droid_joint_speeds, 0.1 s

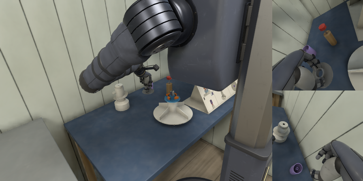R joints 70 59 -67 96 81 -60 -1, 590 -270 323, 0 0 -100, 82 57 0, 16, tips 15 25 124, 15 70 125, 6 43 74, -10 40 66, -22 39 60. L joints 56 12 -85 86 48 -49 16, 479 -116 129, 0 0 -100, -47 89 0, 24, tips 15 -27 124, 24 -66 125, 6 -66 125, -10 -40 59, -21 -40 54. Torso joints 761. Base. Camera -217 512 587, 71 -55 -44, -65 -75 -11

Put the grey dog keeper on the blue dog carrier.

[-0.01, 0.00, 0.00, 0.00, 0.00, 0.01, 0.00, 0.83, 0.000, 0.000, 0.000, 0.000, 0.000, 0.000, 0.000, 0.000, 0.000, 0.000, 0.000, 0.000, 0.000, 0.000, 0.000, 0.05, 0.08, 0.01, 0.75, -0.12, -0.41, 0.29, 0.91, 0.000, 0.000, 0.000, 0.000, 0.000, 0.000, 0.000, 0.000, 0.000, 0.000, 0.000, 0.000, 0.000, 0.000, 0.000, 0.003, 0.000, 0.000, 0.00]
